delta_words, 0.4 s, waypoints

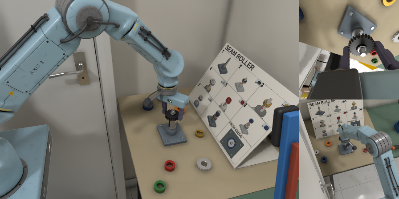R 61 557 682, 0 100 0, 83 0 -56, 55. Base. Camera 668, 0 60 80, 100 0 0

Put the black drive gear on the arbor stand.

R right 1 down 9 tipaway 0 close 10 B500500500
